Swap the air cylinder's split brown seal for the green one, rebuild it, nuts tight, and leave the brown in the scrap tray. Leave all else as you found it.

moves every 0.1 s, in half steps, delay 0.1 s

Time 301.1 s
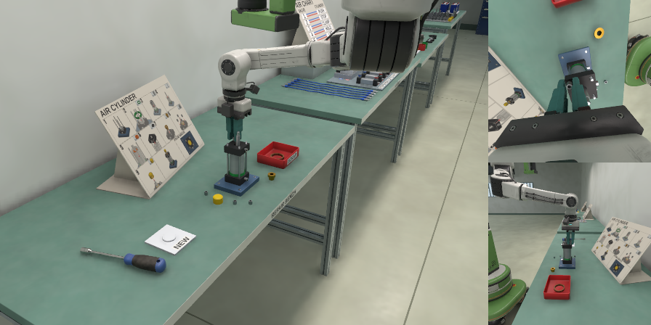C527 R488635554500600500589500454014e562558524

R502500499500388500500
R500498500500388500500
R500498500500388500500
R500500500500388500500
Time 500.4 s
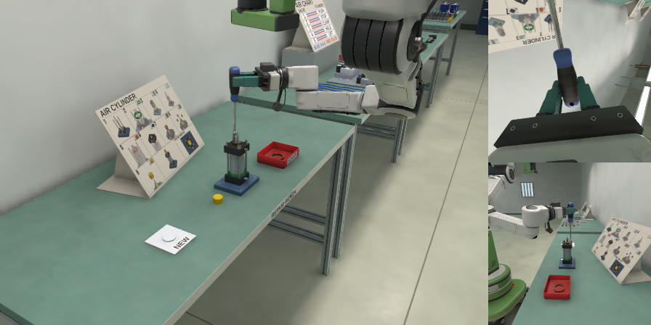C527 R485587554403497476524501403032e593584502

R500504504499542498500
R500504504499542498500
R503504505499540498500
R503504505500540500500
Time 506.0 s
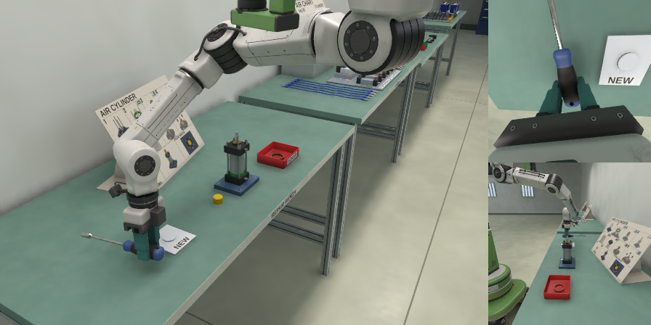C527 R441663446503600493534506594032e485552495

R502532499504496500500e504536491
R501514502
hold
R500502500
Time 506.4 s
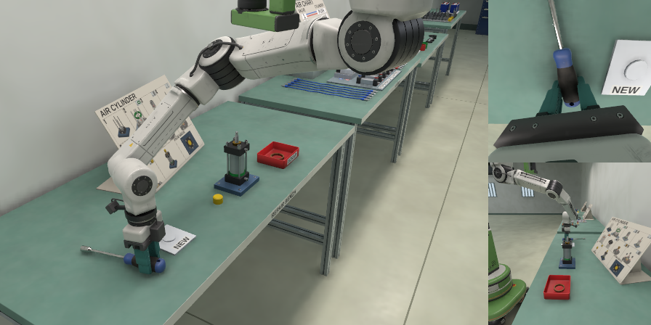C527 R441670446504600499530500595032e484559491

hold
hold
R500502500500500500522
hold
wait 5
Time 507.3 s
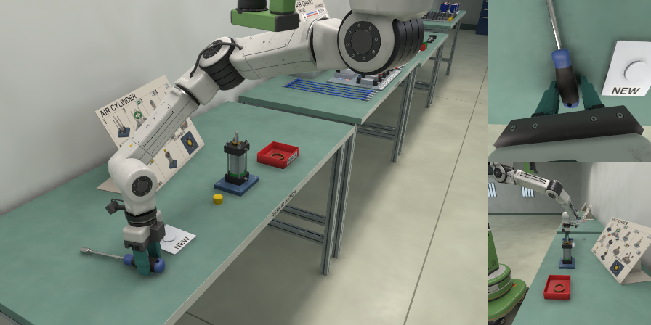C527 R441670446504600499530500595046e484560491

hold
hold
hold
R500478500
R500454500
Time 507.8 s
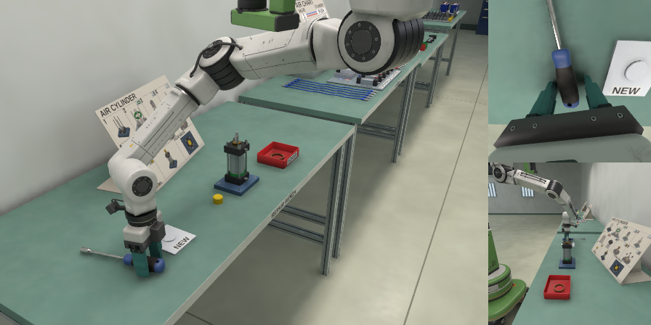C527 R441669446504600499530500595054e484559492

R501426506
R508410516500500500494
R522424545
R536454572500500500500
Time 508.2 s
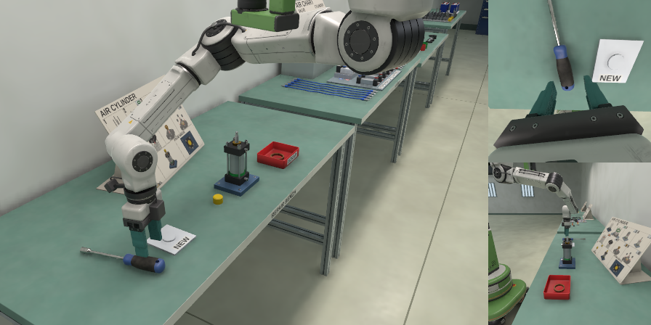C527 R442655448503600499530500595054e486549496

R544486590501498502500
R546504595
R548512599
R550514598500498500500
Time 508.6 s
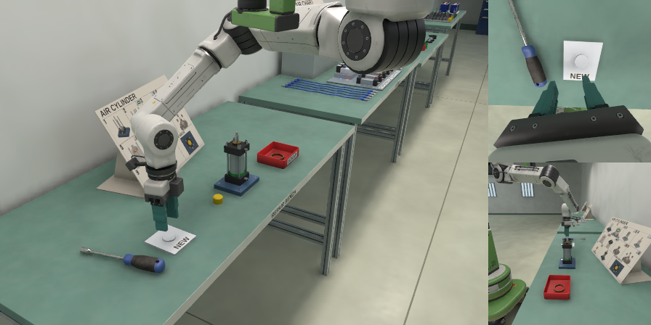C527 R451652467502600499529500596048e497543508

R550514598501498502500
R548514599e586518542
R547514600e591520540
R548514599501498502500e582516531
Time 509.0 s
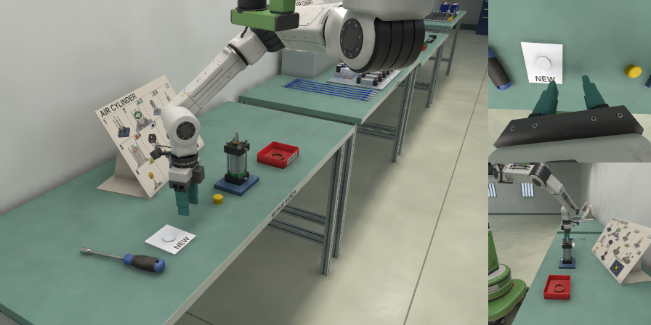C527 R461655488502600499528500596048e514543518

R547514597e572502525
R547514597
R545512594501500502500e572516516
R542510587e576528511
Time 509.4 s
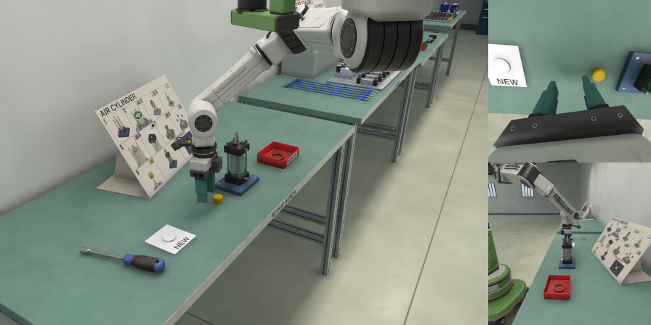C527 R470658508501600500527500596048e529546523

R532508564
R519506540500498500500
R508502519
R504500507
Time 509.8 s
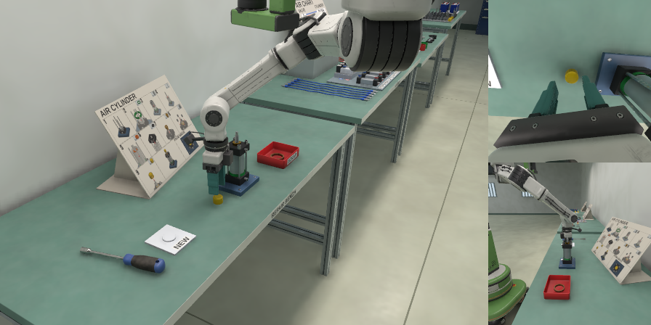C527 R476660520500600500526500597048e541550525

hold
hold
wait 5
R500512500
R500526500
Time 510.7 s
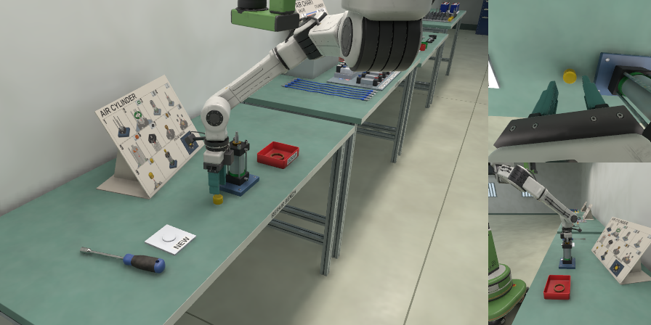C527 R476660520500600500526500597048e541550525

R500542500
R500546500
R500540500
R500526500
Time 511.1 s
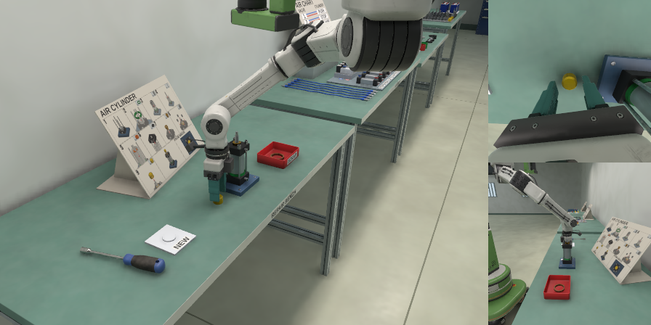C527 R476667520500600500526500596048e539556524

R500512500
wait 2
R500500500500500500460
R500500500500500500460
R500500500500500500460
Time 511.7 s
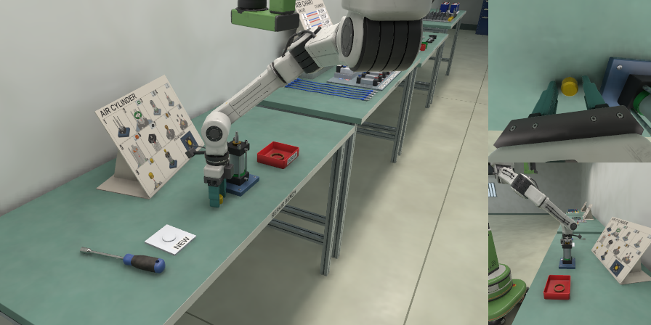C527 R476671521500600500526500597048e539558523

R500498500
R500498500500500500462
hold
hold
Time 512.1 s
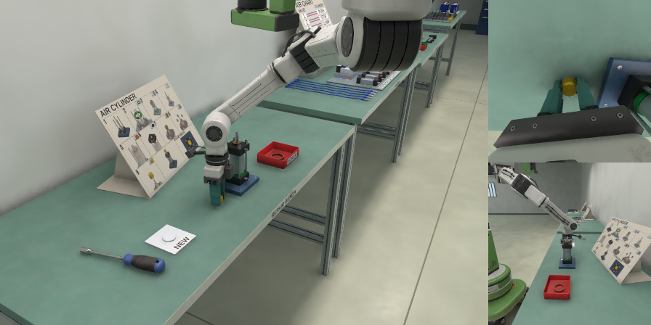C527 R476671521500600500526500597029e539558523

hold
R500478500
R500452500
R503422505
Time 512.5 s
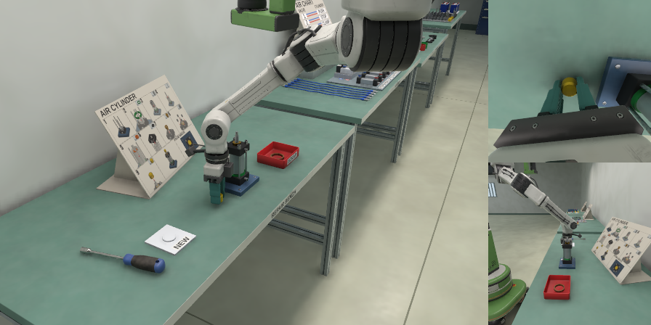C527 R476668521500600500526500597028e539557523

R507402510
R513392520500500500500
R517394532
R523400542
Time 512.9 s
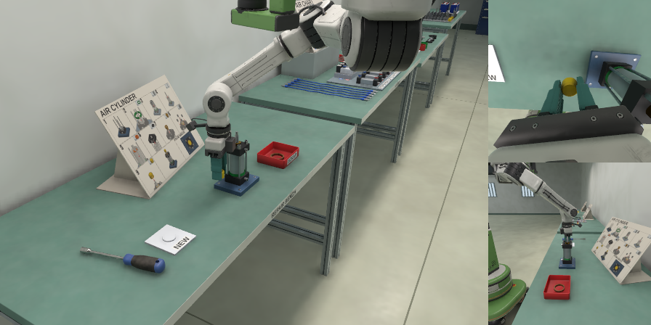C527 R478648524500600501526500597028e544543526

R526406552
R532412560
R535416565
R533422566
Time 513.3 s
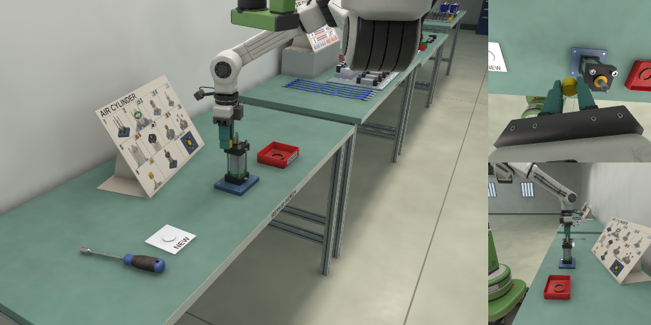C527 R484626537500600500526500597028e556528527

R530430561
R524448544
R515464528
R507484512
